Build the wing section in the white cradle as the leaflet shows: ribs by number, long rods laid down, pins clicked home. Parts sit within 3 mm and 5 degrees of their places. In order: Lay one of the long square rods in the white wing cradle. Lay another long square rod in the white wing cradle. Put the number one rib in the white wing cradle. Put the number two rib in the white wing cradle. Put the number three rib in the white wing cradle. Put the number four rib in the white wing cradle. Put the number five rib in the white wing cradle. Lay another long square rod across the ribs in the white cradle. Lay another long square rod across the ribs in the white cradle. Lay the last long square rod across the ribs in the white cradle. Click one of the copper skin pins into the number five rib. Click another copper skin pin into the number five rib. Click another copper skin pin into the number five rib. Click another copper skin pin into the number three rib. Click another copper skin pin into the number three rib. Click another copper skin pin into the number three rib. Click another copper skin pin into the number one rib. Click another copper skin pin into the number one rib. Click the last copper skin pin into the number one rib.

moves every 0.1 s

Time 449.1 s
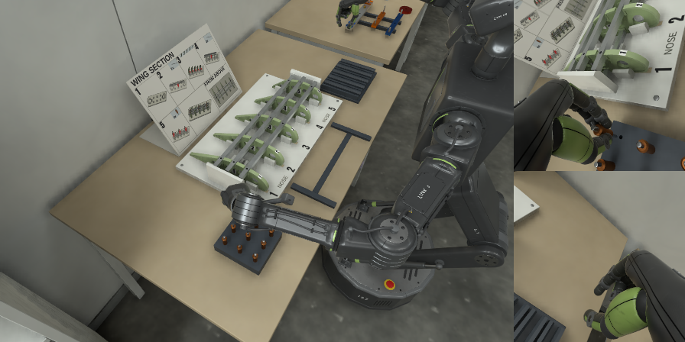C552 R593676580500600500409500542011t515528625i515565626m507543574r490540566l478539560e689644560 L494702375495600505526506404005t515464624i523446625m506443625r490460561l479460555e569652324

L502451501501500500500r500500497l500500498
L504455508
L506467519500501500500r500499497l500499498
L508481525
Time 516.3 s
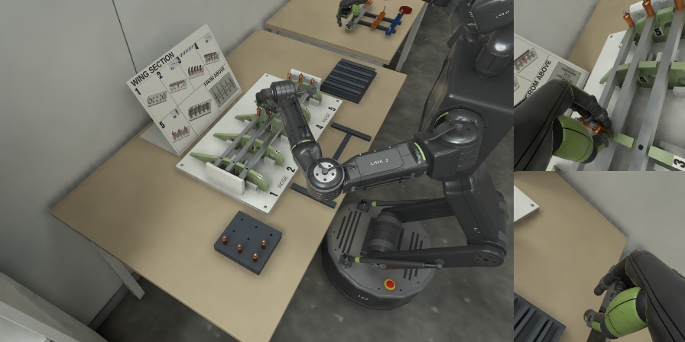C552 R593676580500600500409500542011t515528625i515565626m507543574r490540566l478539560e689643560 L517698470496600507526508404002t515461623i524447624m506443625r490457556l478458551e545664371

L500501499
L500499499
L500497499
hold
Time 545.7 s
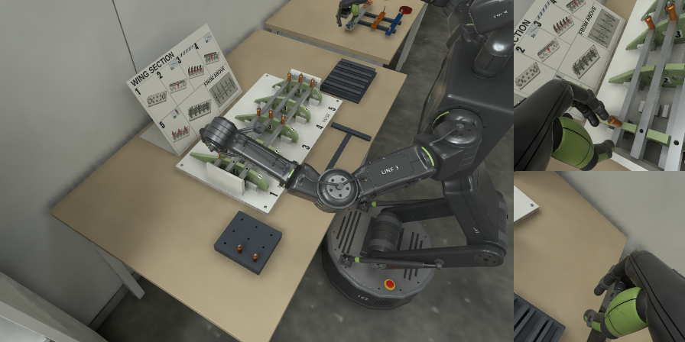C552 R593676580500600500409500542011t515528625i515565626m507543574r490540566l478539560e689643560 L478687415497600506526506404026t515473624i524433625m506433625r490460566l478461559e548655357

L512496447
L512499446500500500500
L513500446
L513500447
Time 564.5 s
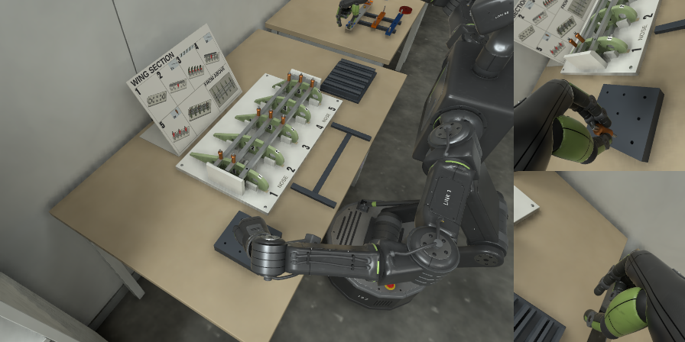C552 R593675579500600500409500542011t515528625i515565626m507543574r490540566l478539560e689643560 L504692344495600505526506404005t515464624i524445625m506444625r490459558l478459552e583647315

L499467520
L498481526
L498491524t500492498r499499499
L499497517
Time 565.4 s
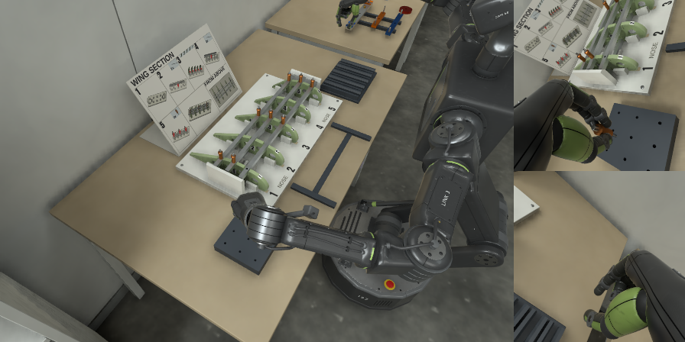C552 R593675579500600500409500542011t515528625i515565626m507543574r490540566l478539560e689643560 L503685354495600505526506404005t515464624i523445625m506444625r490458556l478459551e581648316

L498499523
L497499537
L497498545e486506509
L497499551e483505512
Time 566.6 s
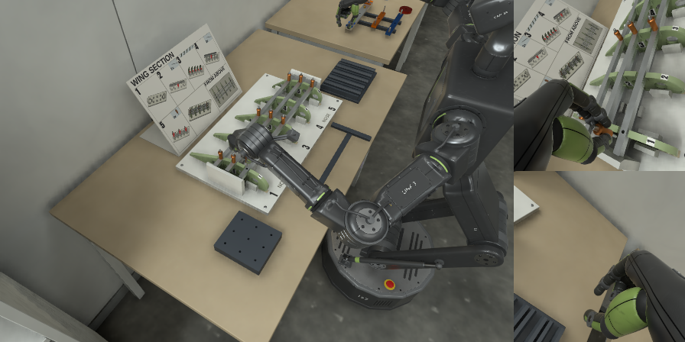C552 R593676580500600500409500542011t515528625i515565626m507543574r490540566l478539560e689644560 L498686410496600505526506404005t515464624i523445625m506443625r490457556l478458551e559657337

L500512508
L501509501
hold
L501500499
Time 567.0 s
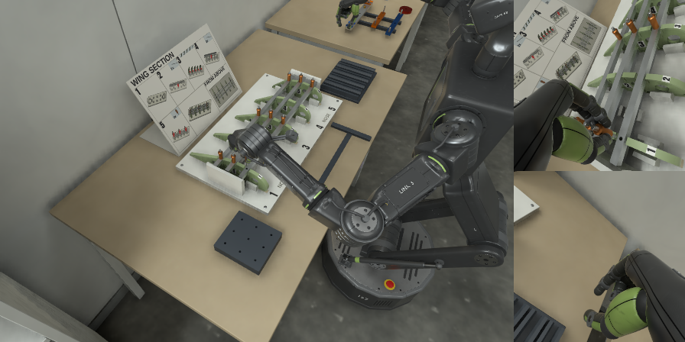C552 R593676580500600500409500542011t515528625i515565626m507543574r490540566l478539560e689644560 L497689412496600505526506404005t515464624i523445625m506443625r490457556l478458551e558658338

hold
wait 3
L501499498
hold
hold
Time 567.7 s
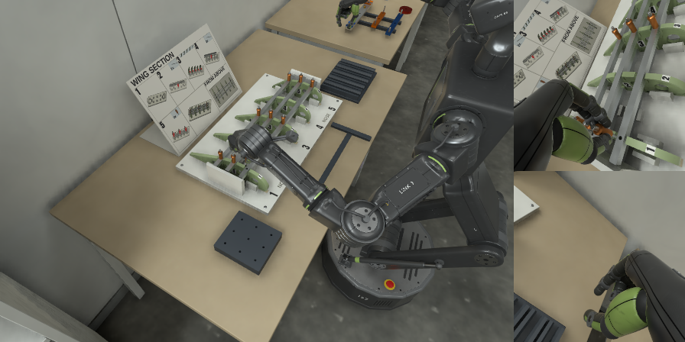C552 R593676580500600500409500542011t515528625i515565626m507543574r490540566l478539560e689644560 L498690412496600505526506404005t515464624i523445625m506443625r490457556l478458551e558658337

hold
L500503500500500499500
L499508501500500498500
L499509501500500498500
L500507500
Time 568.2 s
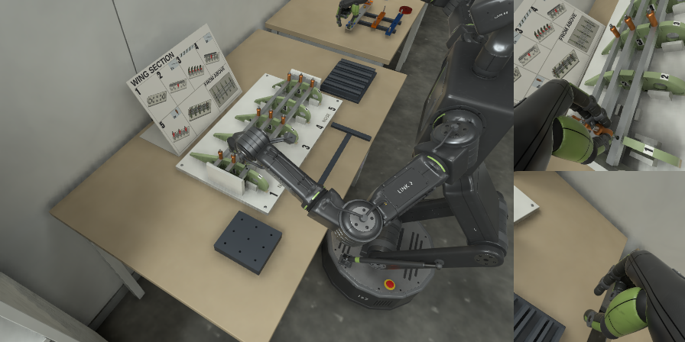C552 R593676580500600500409500542011t515528625i515565626m507543574r490540566l478539560e689644560 L497692413498600505526505404005t515464624i523445625m506443625r490457556l478458551e558659338

L501506499
L501506499
hold
L500501499
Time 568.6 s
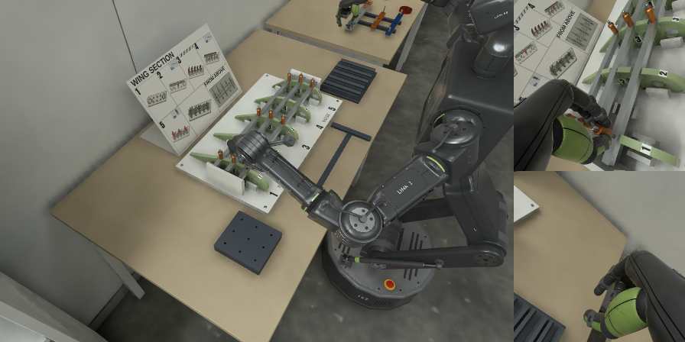C552 R593676580500600500409500542011t515528625i515565626m507543574r490540566l478539560e689644560 L497695413498600505526505404005t515464624i523445625m506443625r490457556l478458551e558660338

hold
hold
L501502499t500489496i499505498m499506497
L501505499t501481493i499509497m499510496r500500501
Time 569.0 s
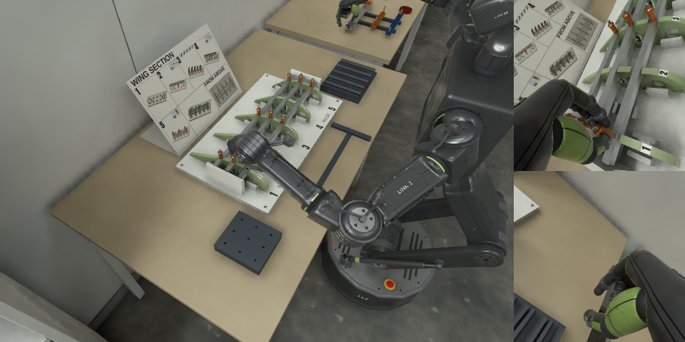C552 R593676580500600500409500542011t515528625i515565626m507543574r490540566l478539560e689644560 L497695413498600505526505404005t515464624i523445625m506443625r490457556l478458551e558660338

L501507499t501478491i498511496m499512495
L500509499i498510496r500499500
L501510499t501478491m500513494
L501511499
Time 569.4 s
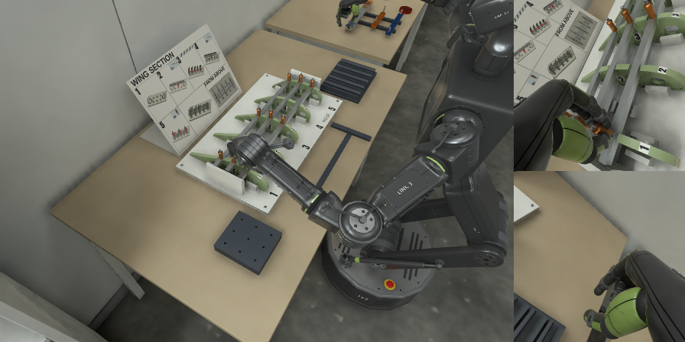C552 R593676580500600500409500542011t515528625i515565626m507543574r490540566l478539560e689643560 L497697413497600506526506404002t514462623i523447624m506444625r490457556l478458551e558661338

L501513499
L501513499
hold
hold
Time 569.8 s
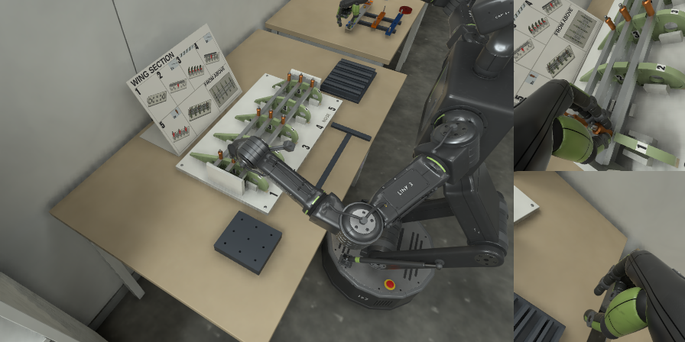C552 R593676580499600500409500542011t515528625i515565626m507543574r490540566l478539560e689643560 L497699413497600506526507404003t514463623i524447624m507444625r490457556l478458551e559662338

hold
L501504499e499496500
L501500499e499496500
L500499499
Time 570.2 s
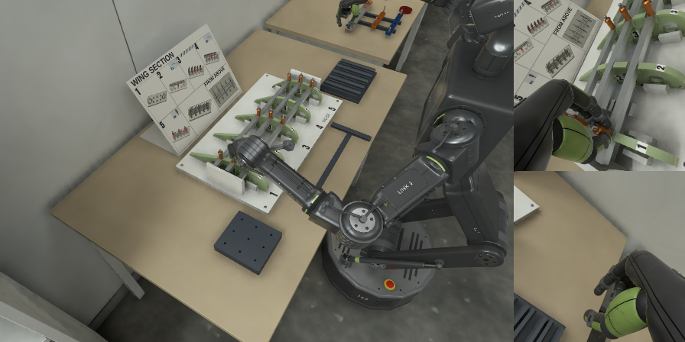C552 R593676580500600500409500542011t515528625i515565626m507543574r490540566l478539560e689643560 L497699413498600505526506404003t514463623i524447624m507443625r490457556l478458551e559661338

L501497499
L501497499
Lt502481493i498507498m498512494r500500499l500500499
Lt502484494i498505498m498511494
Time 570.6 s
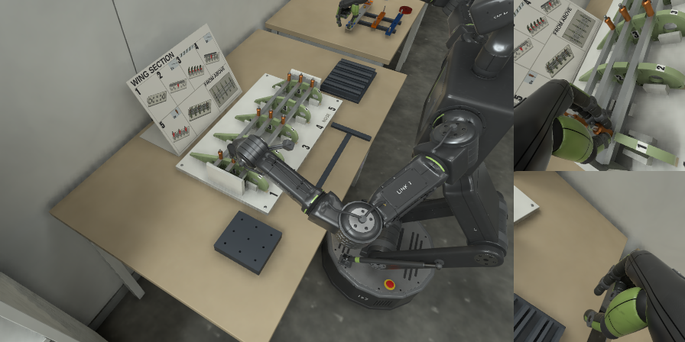C552 R593676580500600500409500542011t515528625i515565626m507543574r490540566l478539560e689644560 L497699413498600505526505404003t514463623i524446625m506443625r490457556l478458551e559661338

Lt502486495
Lt501488496i499505498m500508496
Lt500496499i500502499m501503499
Lt500501500i500499500m501499500
Lt500503500i500497500m500496500
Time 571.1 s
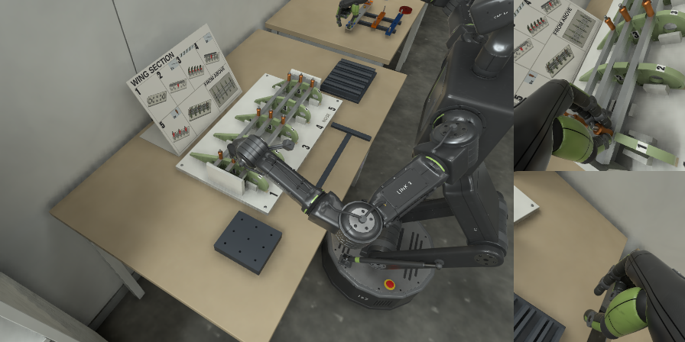C552 R593676580500600500409500542011t515528625i515565626m507543574r490540566l478539560e689644560 L497699413498600505526505404005t515464624i524446625m506443625r490457555l478458550e559661338

Lt499504500i500495500m500495500
Lt500510500i501488500m500490500r500503503l501501503
Lt500507500i500490500m500492500r500502506l501503504
Lm500496500r500501504l501502506
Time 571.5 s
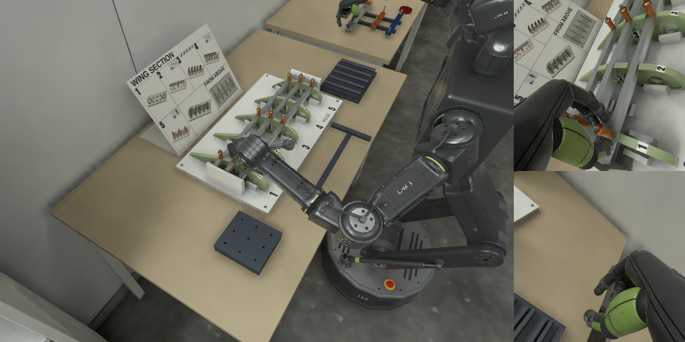C552 R593676580500600500409500542011t515528625i515565626m507543574r490540566l478539560e689644560 L497698413498600505526505404020t514471624i524437625m506435625r490459557l478459552e558661338

Lr500499505l500501503
Lr500501505l500500502
L501498499l500500502
L501489499r500501503
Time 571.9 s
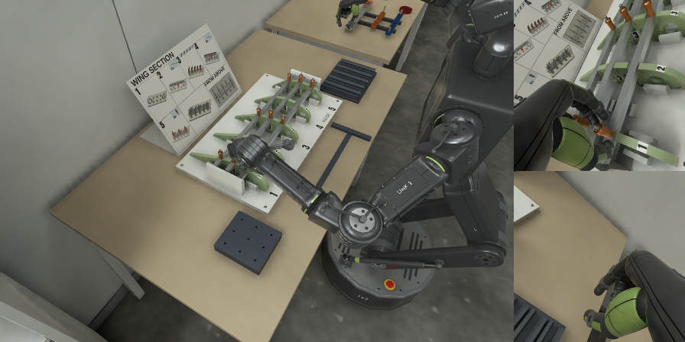C552 R593676580500600500409500542011t515528625i515565626m507543574r490540566l478539560e689644560 L497698413498600505526505404026t514473624i524433625m506433625r490459564l478461556e558661338

L501478499l501500502
L502466499l501500502
L506460498
L515459493
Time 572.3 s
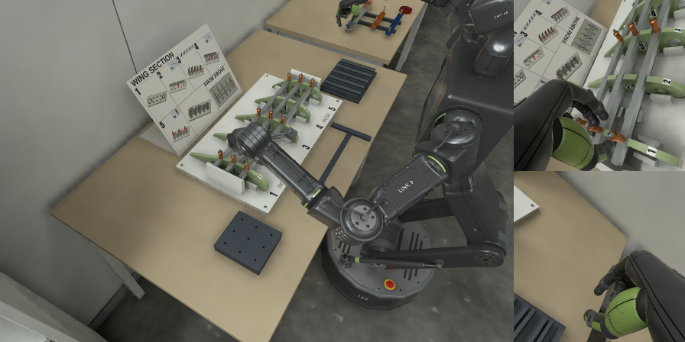C552 R593676580500600500409500542011t515528625i515565626m507543574r490540566l478539560e689644560 L497688412498600505526506404026t514473624i524433625m506433625r490460566l479461559e558657338

L524464488
L528474486
L528484487
L523490489
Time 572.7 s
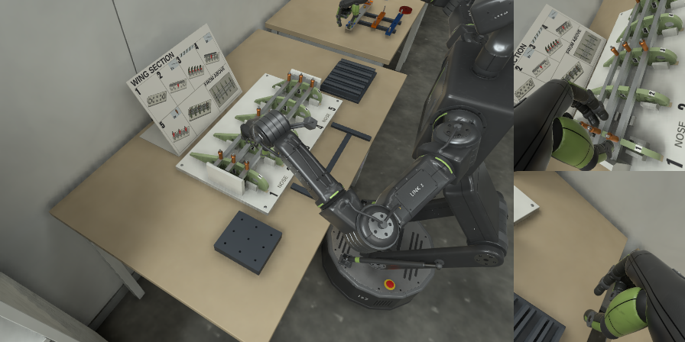C552 R593676580500600500409500542011t515528625i515565626m507543574r490540566l478539560e689644560 L507675408497600505526505404026t514473624i524433625m506433625r490460566l479461559e563653331

L516494492
L509497496
L503498498
hold
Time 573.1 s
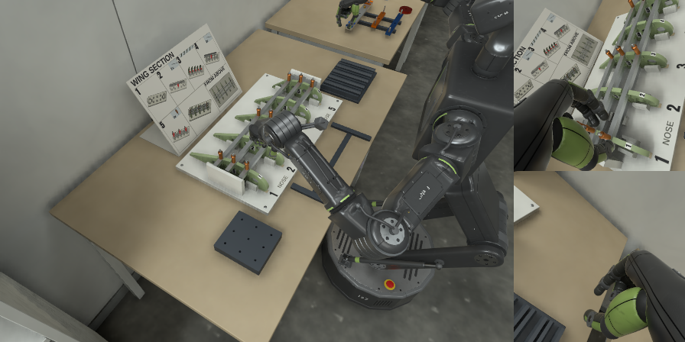C552 R593676580500600500409500542011t515528625i515565626m507543574r490540566l478539560e689643560 L513673405498600505526505404026t514473624i524433625m506433625r490460566l479461559e566652328

hold
hold
hold
hold
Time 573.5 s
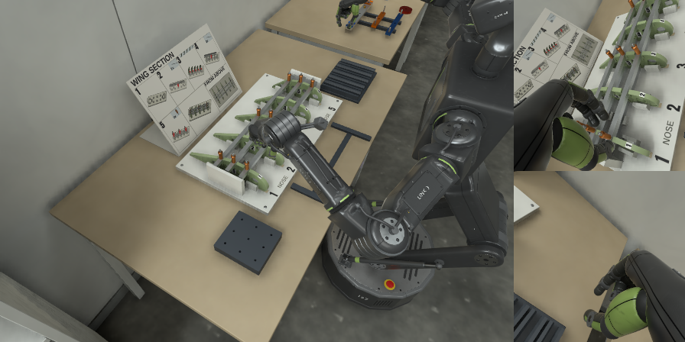C552 R593676580500600500409500542011t515528625i515565626m507543574r490540566l478539560e689643560 L513673405498600505526505404026t514473624i524433625m506433625r490460566l479461559e566652328

hold
hold
hold
hold
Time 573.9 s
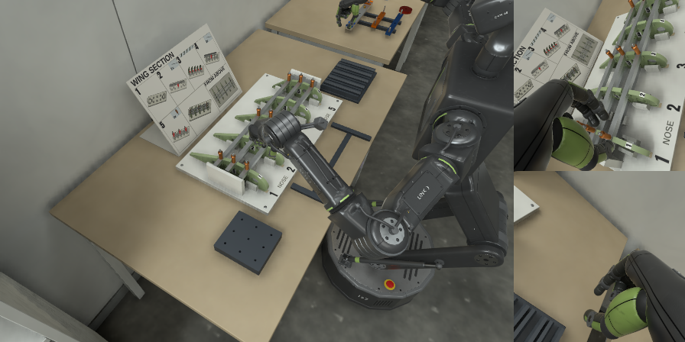C552 R593676580500600500409500542011t515528625i515565626m507543574r490540566l478539560e689643560 L513673405498600505526505404026t514473624i524433625m506433625r490460566l479461559e566652328

done
